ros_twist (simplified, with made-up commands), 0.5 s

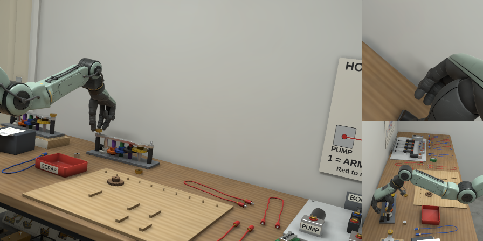R 847 44 108, -1 0 -100, 99 14 -1, 35, tips 20 26 149, 31 80 150, 8 81 150, -14 49 79. Base. Camera -389 -1023 439, 86 48 -17, 50 -86 12

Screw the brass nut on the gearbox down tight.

twist: {linear: {x: 0.036, y: -0.036, z: 0.000}, angular: {x: 0.00, y: -0.01, z: 0.05}}
gripper: {position: 0.027}
thumb: {thumb_x: 0.000, thumb_y: 0.009, thumb_z: -0.001}
index: {index_x: 0.000, index_y: 0.000, index_z: 0.000}
middle: {middle_x: 0.000, middle_y: 0.000, middle_z: 0.000}
ring: {ring_x: 0.000, ring_y: 0.000, ring_z: 0.000}
cmd_vel: {linear: {x: 0.000, y: 0.000}, angular: {z: 0.000}}
